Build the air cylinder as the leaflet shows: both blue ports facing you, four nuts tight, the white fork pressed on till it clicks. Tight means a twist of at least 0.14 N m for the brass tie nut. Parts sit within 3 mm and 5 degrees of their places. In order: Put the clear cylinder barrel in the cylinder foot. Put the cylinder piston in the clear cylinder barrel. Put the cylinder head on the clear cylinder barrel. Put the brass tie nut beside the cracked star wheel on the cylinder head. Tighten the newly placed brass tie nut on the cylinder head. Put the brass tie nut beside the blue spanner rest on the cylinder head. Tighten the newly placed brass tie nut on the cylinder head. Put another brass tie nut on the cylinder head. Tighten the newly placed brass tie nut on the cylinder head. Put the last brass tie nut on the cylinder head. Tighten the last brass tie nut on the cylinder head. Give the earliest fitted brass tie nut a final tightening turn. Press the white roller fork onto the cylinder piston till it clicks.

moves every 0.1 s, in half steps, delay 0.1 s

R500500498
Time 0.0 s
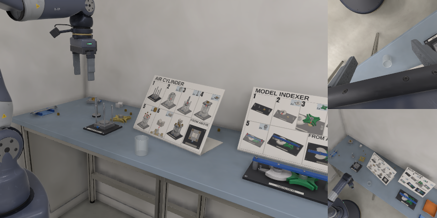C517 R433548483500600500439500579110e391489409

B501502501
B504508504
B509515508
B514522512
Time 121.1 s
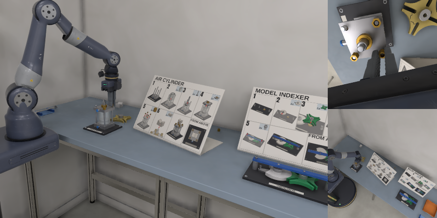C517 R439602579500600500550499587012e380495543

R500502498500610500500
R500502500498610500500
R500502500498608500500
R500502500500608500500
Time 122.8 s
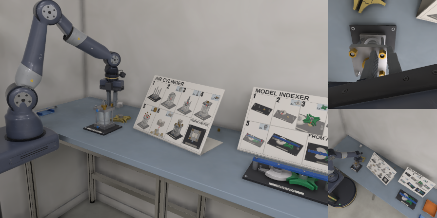C517 R439602579500600500597500476020e380495543

R500500498502394500500
R500500500500392500500
R498500500500392500500
R498500500500392500500
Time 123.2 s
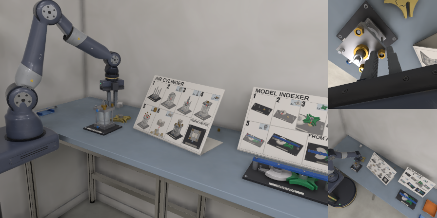C517 R439602579500600500584500555020e380495543

R500498498500394500500
R500498498500394500500
R500500498502390500500
R500500500502392500500
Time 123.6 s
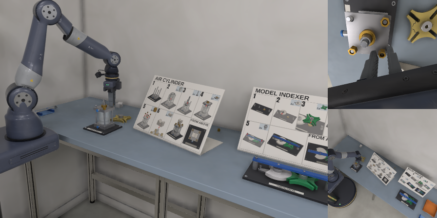C517 R439602579500600500517500599020e380495543

R500500500500394500500
R500500500500392500500
R500500498500392500500
R500498498500394500500
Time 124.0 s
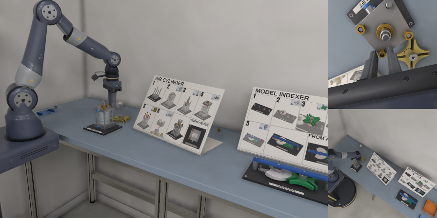C517 R439602579500600500431500573020e380495543

R498498500500392500500
R498500500500390500500
R500500498500390500500
R500500498502392500500
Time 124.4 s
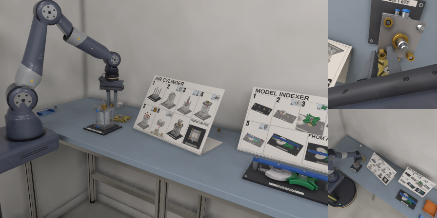C517 R439602579500600500400500499020e380495543

R500498500502392500500
R500498500500394498500
R500500500500394498500
R498500498500392500500
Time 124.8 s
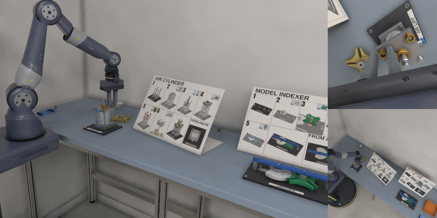C517 R439602579500600500433500426020e380495543

R500500498500398500480
R500498500500438500500
R500498500500478500500
hold
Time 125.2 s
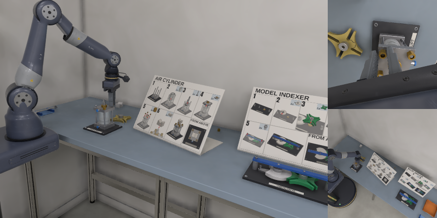C517 R439602579500600500486500401020e380495543

hold
R500500500
hold
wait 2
R500500500500546500500
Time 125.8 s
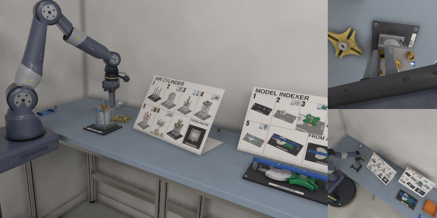C517 R439602579500600500486500401012e380495543

R500500500500592500500
R500500500500604500500
R500500500500606500500
R500500500500610500500
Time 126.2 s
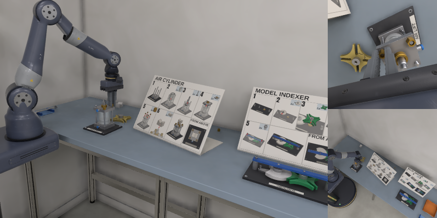C517 R439602579500600500430500429012e380495543

R500500500500610500500
R500500500500610500500
R500500502500610500500
R500500502500608500500
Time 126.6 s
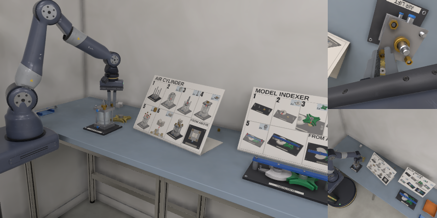C517 R439602579500600500400500505012e380495543

R502500502500606500500
R502500500500608500500
R502500500500610500500
R502500500500610500500
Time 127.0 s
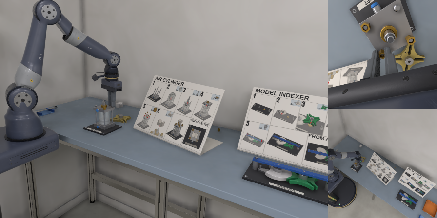C517 R439602579500600500435500576012e380495543

R502500500500608500500
R502500500500608500500
R502500500500608500500
R502500500500606500500
